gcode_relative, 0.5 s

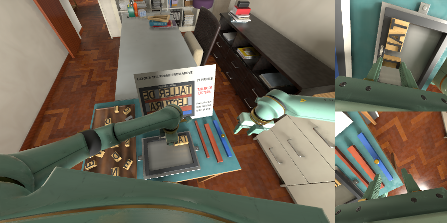R 404 -300 130, 0 0 -100, 0 -100 0, 50. L 350 31 71, 0 0 -100, -95 -30 0, 41. Base. Camera 114 9 654, 56 8 -83, 13 -99 0

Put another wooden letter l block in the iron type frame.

T2 G91 G1 X-0.9 Y-5.2 Z-5.7 A0.1 B0.1 C-0.2 S31.1
